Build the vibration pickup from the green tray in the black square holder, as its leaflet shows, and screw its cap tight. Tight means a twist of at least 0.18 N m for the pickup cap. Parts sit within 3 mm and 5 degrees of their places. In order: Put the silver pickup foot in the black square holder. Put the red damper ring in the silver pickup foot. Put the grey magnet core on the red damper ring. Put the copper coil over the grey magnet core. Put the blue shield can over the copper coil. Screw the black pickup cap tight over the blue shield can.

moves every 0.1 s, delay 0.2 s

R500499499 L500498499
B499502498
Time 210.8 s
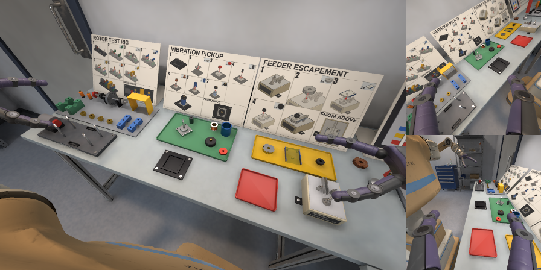C547 R565571294407526525527505596126t500426646i500574647e631561221 L402560331566556551547521415126t500575646i500426647e365538242

B498506493
L500499498 B496512486
B493518478
B490524470
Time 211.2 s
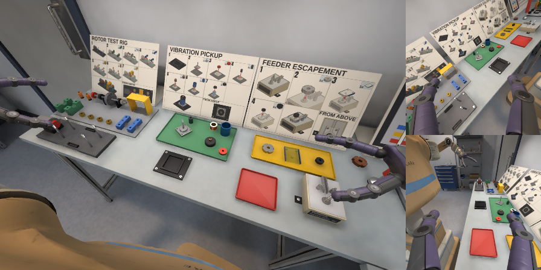C547 R565571294407526525527505596126t500426646i500574647e631561221 L402559331566556551547522415126t500575646i500426647e365538242

R498498498 B489529464
B487535458
B486540452
B484546445
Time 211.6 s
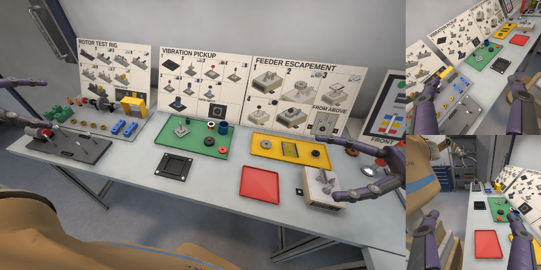C547 R565571294407526525527505596126t500426646i500574647e632561223 L402560331566556551548522415126t500575646i500426647e367538241

B483549442
B482553437
B482554435
B480557432
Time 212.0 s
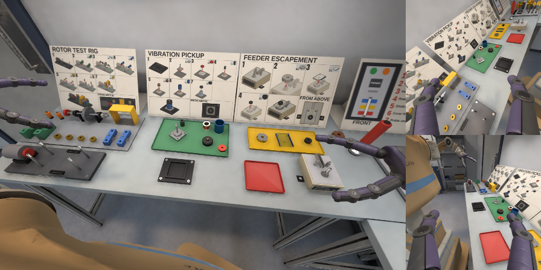C547 R565571294407526525527505596126t500426646i500574647e633561223 L402560331566556551547521415126t500575646i500426647e368538240

B480558431
B480558431
B480559430
B481558431
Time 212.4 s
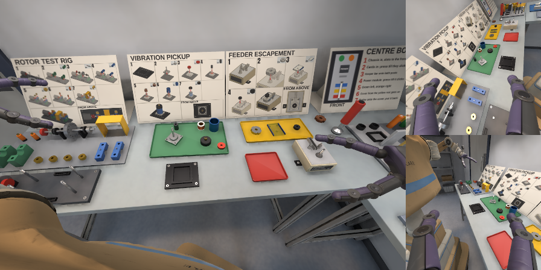C547 R565571294407526525527505596126t500426646i500574647e634561224 L402560331566556551547521415126t500575646i500426647e368538239

B481557433
B482554436
B483550439
B484547443
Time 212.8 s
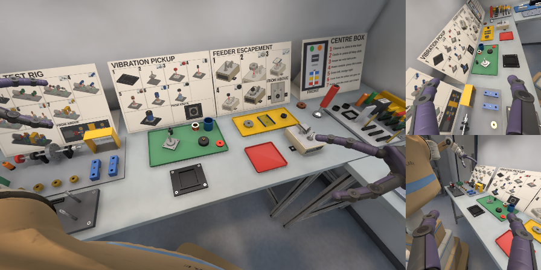C547 R565571294407526525527505596126t500426646i500574647e634561224 L402560331566556550547521415126t500575646i500426647e368538240

B485542450
B486539454
B488533460
B490527467
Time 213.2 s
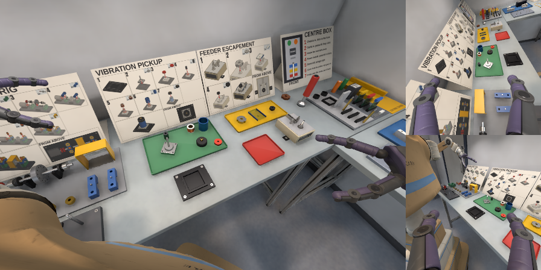C547 R566571294407526525527505596126t500426646i500574647e633561223 L403560331566556551547521415126t500575646i500426647e367538240

B492521475
B494516481
B497509489
hold
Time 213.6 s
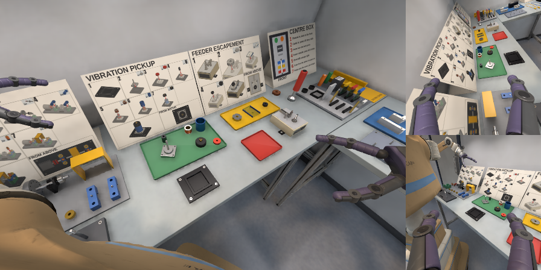C547 R566571294407526525527505596126t500426646i500574647e632560221 L403560331566556551547521415126t500575646i500426647e366538242

hold
hold
hold
hold
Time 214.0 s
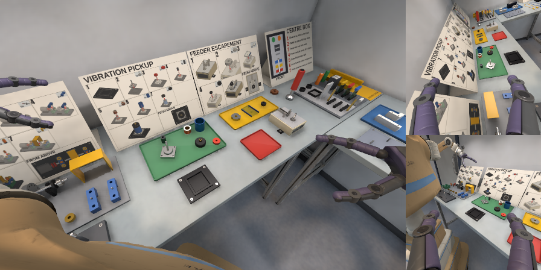C547 R566571294407526525527505596126t500426646i500574647e631560220 L403560331566556551547521415126t500575646i500426647e365538242

hold
hold
L505501500503505504500t500497500i500504500
L509504501507511508500t500488500i500512500
L514507503512519514500t500488500i500512500
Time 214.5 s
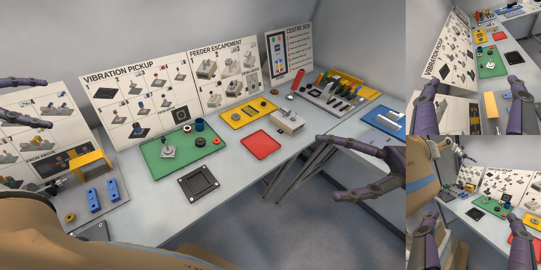C547 R565571294407526525527505596126t500426646i500574647e631561221 L402560331566556551548521415126t500575646i500426647e365538242

L518510504516525518500t500490500i500511500
L522512505519530520500t500493500i500511500
L523513505520532520500t500495500i500511500
L522513505521532520500t500495500i500511500
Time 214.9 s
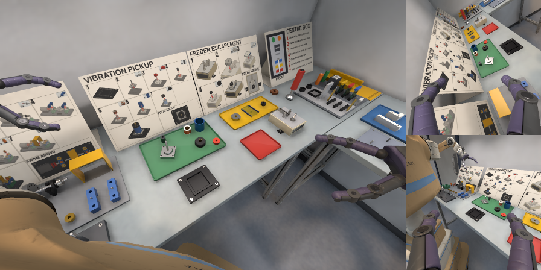C547 R565571294407526525527505596126t500426646i500574647e631561221 L407563333567560543520541411106t500562646i500439647e365535247

L522513506521533520500t500494500i500511500
L522512505521533518500t500493500i500509500
L521512505521534518500t500492500i500504500
L521511504520534517500t500492500i500503500e503498532
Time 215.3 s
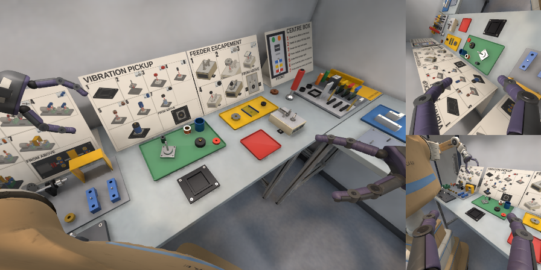C547 R565571294407526525527505596126t500426646i500574647e631561220 L417570335566569531466563430085t500554646i500453647e364530257

L521512504520534516500t500496500i500501500e504503533
L521512505520535516500t500498500i500512499
L521513505520536516500i500501500
L520512504519536516500t500497500
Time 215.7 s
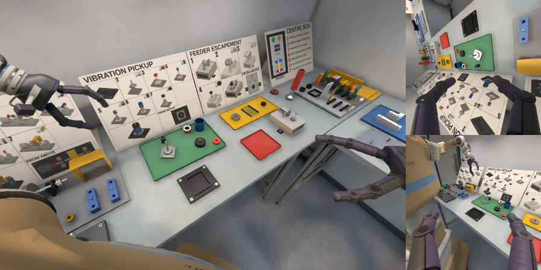C547 R565571294407526525527505596126t500426646i500574647e631561220 L425575337561577521427564477071t500545646i500458647e365529270

L520512504519535515500
L520512504518536514500
L519512503517535514500
L514509502513526510500
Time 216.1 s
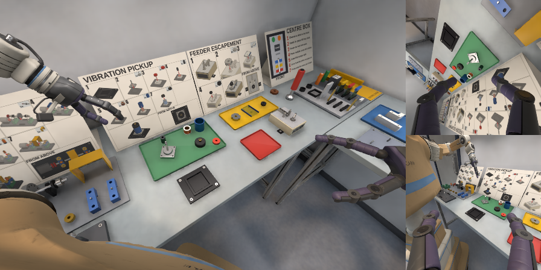C547 R565571294407526525527505596126t500426646i500574647e631561220 L433582339551585514418544535067t500543646i500460647e369531284

L508504500508516506500
L506502499505511504500e507503512
L505502500505510504500e507501511
L505502501505510504500e507499510
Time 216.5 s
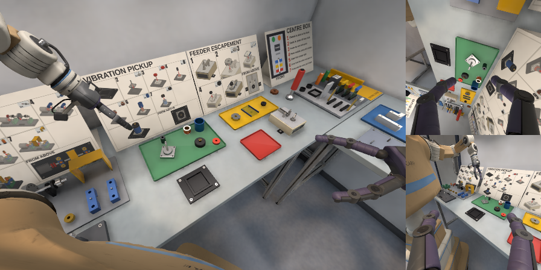C547 R565571294407526525527505596126t500426646i500574647e631561220 L439586341544589512433524571067t500542646i500459647e374536294

Re501500502 L505502500505510504500e505495508
L506502500505510504500
L510505501508518507500
L514510502512529511500
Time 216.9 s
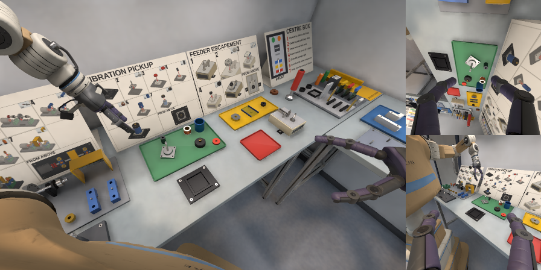C547 R565572294407526525527505596126t500426646i500574647e631561220 L441588341541591512444515581067t500542646i500459647e376536298

Re500500503 L518512503515536513500e520492524
L519513503515539514500e522487523
L519512503515539514500e522482521
L518512502514538514500e524480520
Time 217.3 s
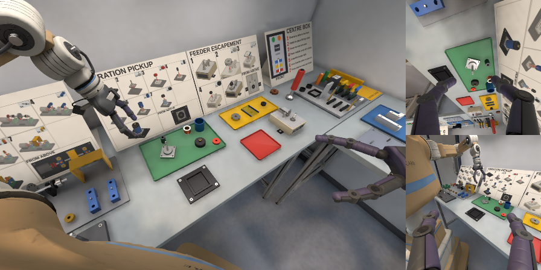C547 R565571294407526525527505596126t500426646i500574647e631560220 L446592343532594512476496597067t500542646i500459647e381533305

L517512502514538515500e526477519
L516514503513538515500e529481519
L516514503513538515500
L516514502512539516500
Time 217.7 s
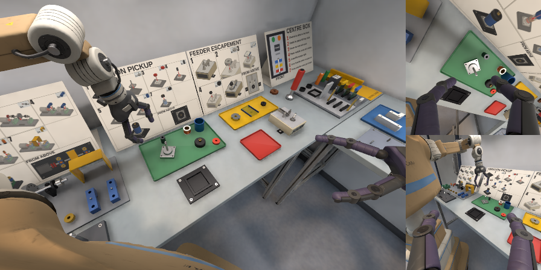C547 R565571294407526525527505596126t500426646i500574647e631560220 L453598344520596517534477591067t500542646i500459647e391525313

L515515501511539516500
L514516502511538517500
L513516501511536517500
L511515501510534516500e532501513
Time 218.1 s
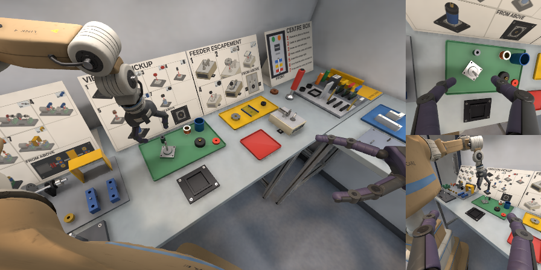C547 R565571294407526525527505596126t500426646i500574647e631560220 L460604346509596525582478553067t500542646i500459647e403522320

L507513500507528513500e524502509
L503509499505520509500e516502505
L501505498503511505500e509503503
hold
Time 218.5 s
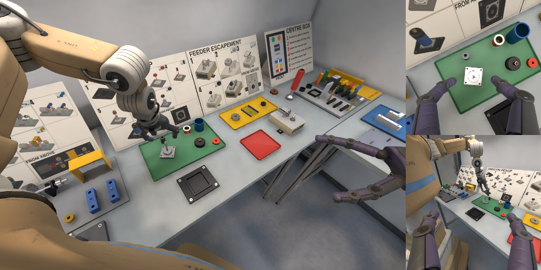C547 R565572294407526525527505596126t500426646i500574647e630560220 L464611347502594535600495507067t500542646i500459647e415523326

hold
L499499499500500500500
hold
hold
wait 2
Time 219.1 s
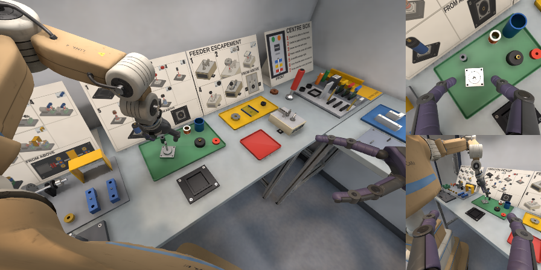C547 R565571294407526525527505596126t500426646i500574647e630560220 L464613347501593537600500497067t500542646i500459647e417523326

L499498499
L499497499
hold
L499498498
hold
L499499499
hold
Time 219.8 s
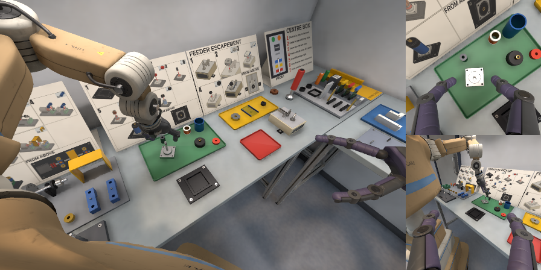C547 R565571294407526525527505596126t500426646i500574647e630560220 L464612347501593537600500497067t500542646i500459647e417523326

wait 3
L500508499
L500518499
L500528499501499500500
L500533500
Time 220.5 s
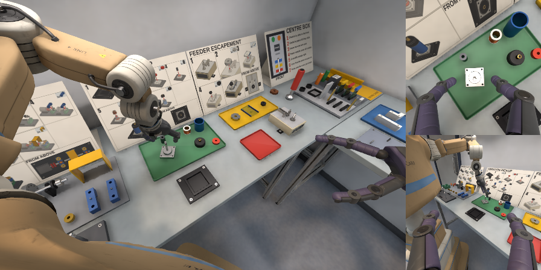C547 R565571294407526525527505596126t500426646i500574647e630560220 L464615347501593537600500497067t500542646i500459647e417524326

L500531499
L499526499
L499518499
L500511499
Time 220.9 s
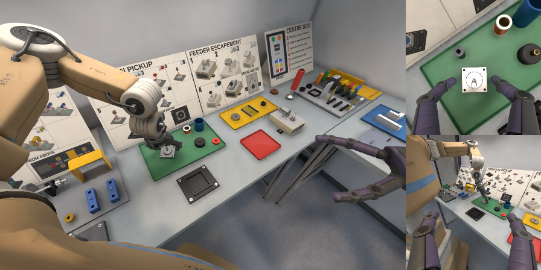C547 R565571294407526525527505596126t500426646i500574647e630560219 L464628347500593538600501498067t500542646i500459647e420532328

L500505498
hold
Li500501500
hold
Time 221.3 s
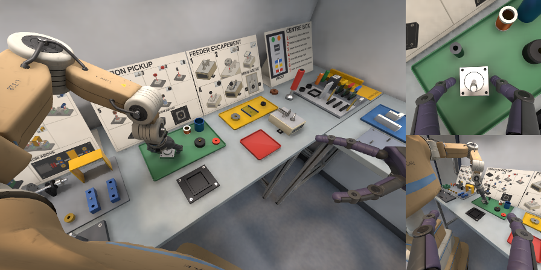C547 R565571294407526525527505596126t500426646i500574647e630560220 L465632348501592538600500498067t500541646i500458646e421536329

Li500502500
hold
L499502498t500494500i500507501
L499500498t500488500i500512501
L499499498
Lt500497500i500512500
Lt500496499i500507499
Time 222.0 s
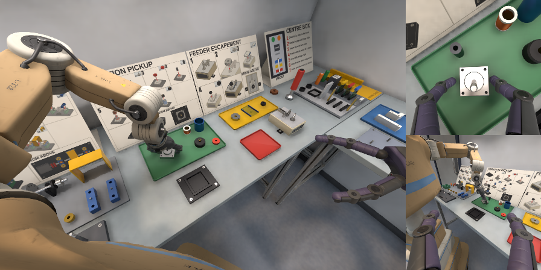C547 R565571294407526525527505596126t500426646i500574647e630560220 L465631348501592538600500498061t500537646i500460647e420536329

Lt500485496i500521494
L500499499t500475492i500534488
Lt500473491i500538486
Lt500471491i500539486
L500497499
L500494499t500472491
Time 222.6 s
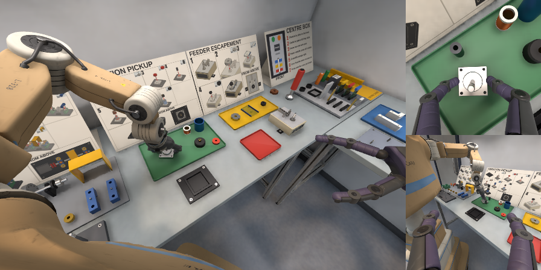C547 R565571294407526525527505596126t500426646i500574647e630560220 L464631347501593538600500498049t500532646i500466646e420536329

L499490499
L499487499
L500487499
L500487498
L500490498
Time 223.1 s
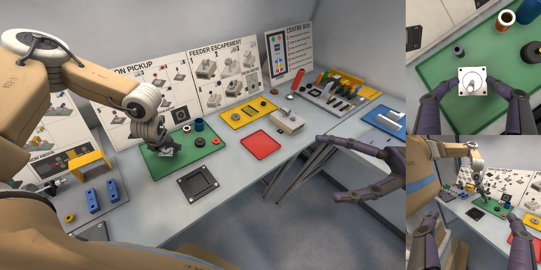C547 R565571294407526525527505596126t500426646i500574647e631560219 L464629347501593538600500498049t500531646i500466646e420534328

L499495499
hold
hold
L500495499e502496500
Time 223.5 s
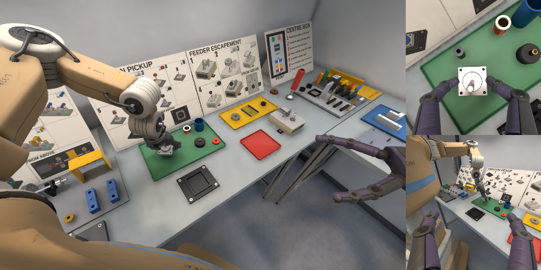C547 R565571294407526525527505596126t500426646i500574647e630560219 L465626347501593538600500498049t500531646i500466646e419532328

L500491498e502494500
L502489496500501500500e503492500
L505489493500502500500
L512490485500507500500
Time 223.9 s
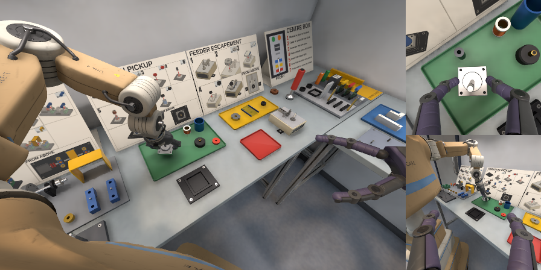C547 R565571294407526525527505596126t500426646i500574647e631560219 L465625347501593538600500498049t500531646i500466646e420531328

L520491477500514500500
L525495470500522500500
L527498468500527500500
L526500469500530500500
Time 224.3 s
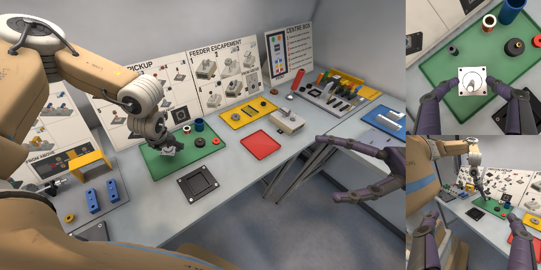C547 R565572294407526525527505596126t500426646i500574647e631560219 L469622342505593538599500487049t500531646i500466646e423529328

L524502470499530500500
L524504470499531500500e506507502
L525504471500530500500
L526506470500528499500
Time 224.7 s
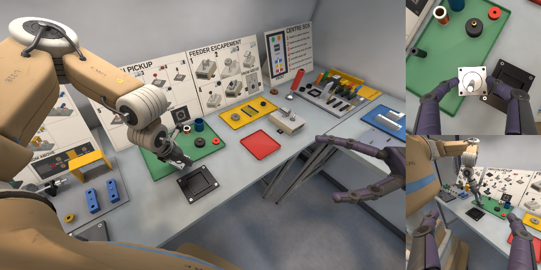C547 R565572294407526525527505596126t500426646i500574647e630560220 L481622329519593532586501448049t500531646i500466646e427531329

L525507471499524499500
L518506479499516500500
L509504488500507500500
L503501495500502499500
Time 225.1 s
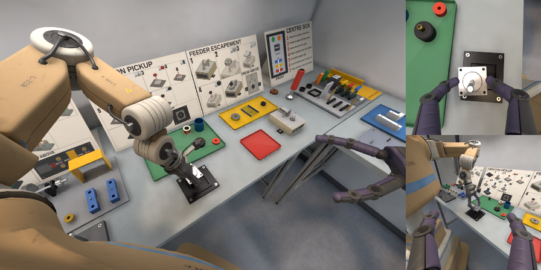C547 R565571294407526525527505596126t500426646i500574647e630560220 L492626317530593522559500419049t500531646i500466646e432535330

L500499498
hold
hold
hold
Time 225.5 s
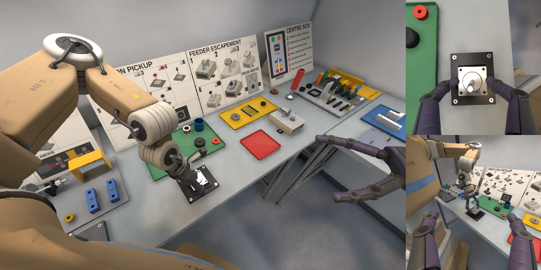C547 R565571294407526525527505596126t500426646i500574647e630560220 L495627314532593520553500415049t500531646i500466646e435537330

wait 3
L500499500
L501500501500499500500
L501501501
L500502500
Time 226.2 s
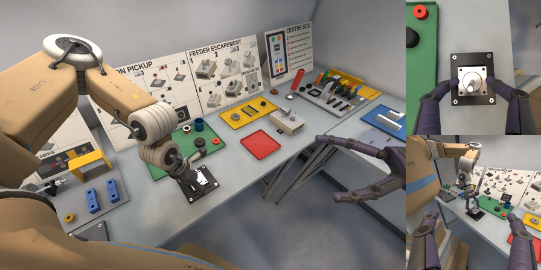C547 R565571294407526525527505596126t500426646i500574647e630560220 L495628314532593520553500415049t500531646i500466646e435537330

L499502499
L498501499
hold
hold
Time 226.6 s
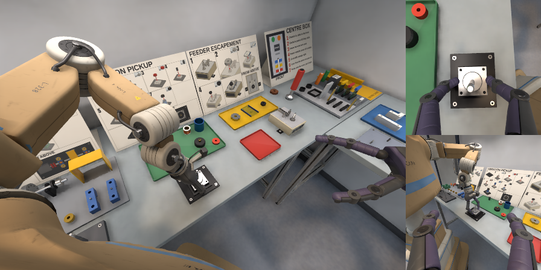C547 R565571294407526525527505596126t500426646i500574647e630560220 L495629315532593520554500416049t500531646i500466646e435538330

hold
Lt500479494i500532490
Lt500485496i500523494
Lt500488497i500518496
Lt500490498i500514497
Lt500492499i500511499
L498499499t500493499i500509499
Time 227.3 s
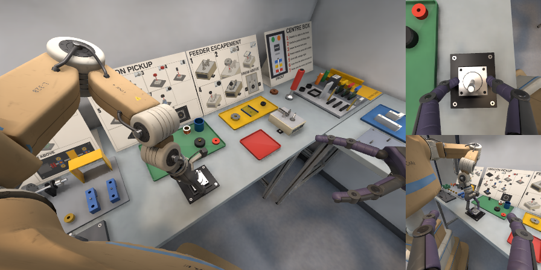C547 R565571294407526525527505596126t500426646i500574647e630560220 L495629315532593521554500416050t500532646i500466646e435539331

Lt500494499i500507499
Lt500494499i500506499
L499499499t500495499i500505500
hold
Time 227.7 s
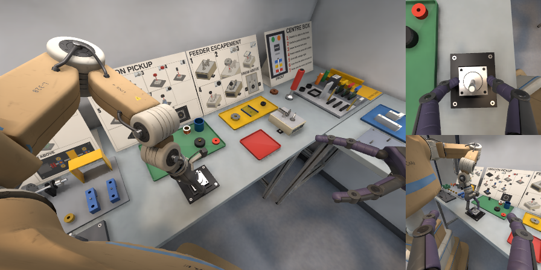C547 R565571294407526525527505596126t500426646i500574647e630560220 L495629315532593520554500416052t500534646i500466646e435539331

L499500499
Lt500504502i500497502
Lt500519505i500487503
Lt500532503i500469503
L499501499t500536498i500465500
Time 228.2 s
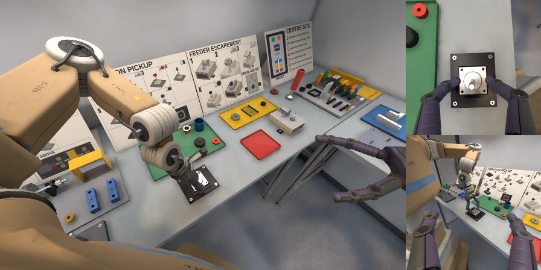C547 R565571294407526525527505596126t500426646i500574647e630560220 L495629315532593520554500416050t500533647i500467647e435538331

Lt500523497i500474498
Lt500511498i500484497
Lt500505498
Lt500504499
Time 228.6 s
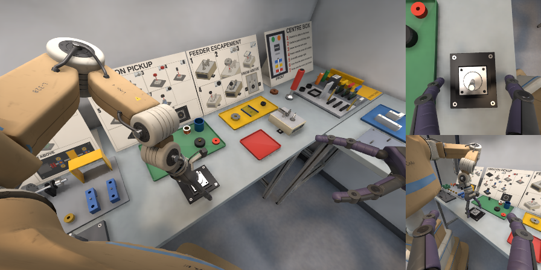C547 R565571294407526525527505596126t500426646i500574647e630560220 L495629315532593520554500416122t500571647i500432648e435539330

L500498499t500496499i500505499
L500495501t500487500i500512500
L502491506500499500500i500511500
L506486518500496500500t500491499i500511499
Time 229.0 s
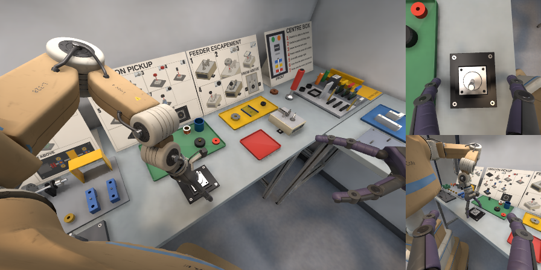C547 R565571294407526525527505596126t500426646i500574647e630560220 L495629315532593520554500416124t500571647i500430647e435539330

L511483531500492501500t500494500i500510500
L516484542499488502500t500495500i500511500e510483499
L519487548498484503500t500494500i500512500
L520490553497481503500t500493500i500511498
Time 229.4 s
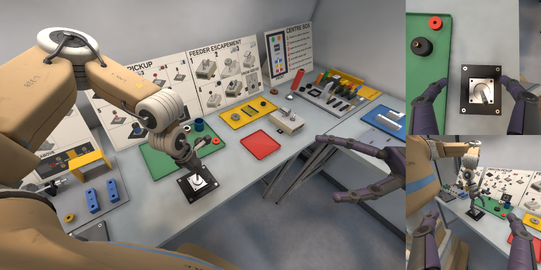C547 R565571294407526525527505596126t500426646i500574647e630560220 L499624324529593522560500420097t500558646i500445647e435534330

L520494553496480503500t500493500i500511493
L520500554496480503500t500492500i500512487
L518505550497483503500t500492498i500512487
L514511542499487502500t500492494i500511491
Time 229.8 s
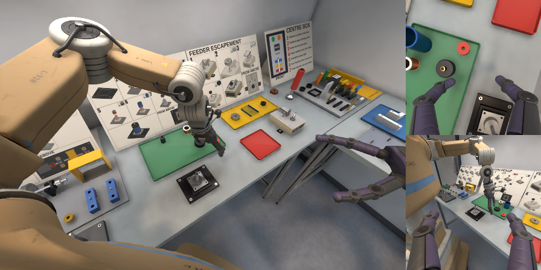C547 R565571294407526525527505596126t500426646i500574647e630560220 L507620346518596523579499439073t500550646i500460642e444530330

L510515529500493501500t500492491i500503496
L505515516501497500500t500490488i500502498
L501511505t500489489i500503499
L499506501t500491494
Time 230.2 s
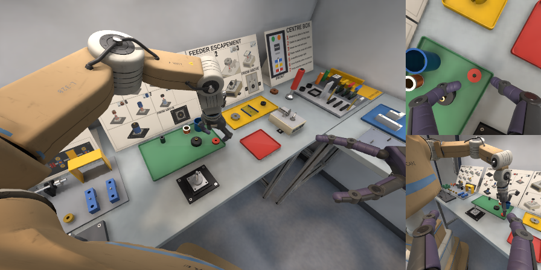C547 R565571294407526525527505596126t500426646i500574647e630560219 L513626362512597522588500452051t500538639i500471631e458535327

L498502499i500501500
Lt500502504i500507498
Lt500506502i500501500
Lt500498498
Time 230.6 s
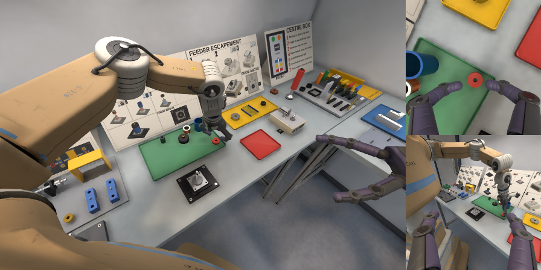C547 R565571294407526525527505596126t500426646i500574647e630560219 L513628363512597523588500452038t500528631i500474630e459538326

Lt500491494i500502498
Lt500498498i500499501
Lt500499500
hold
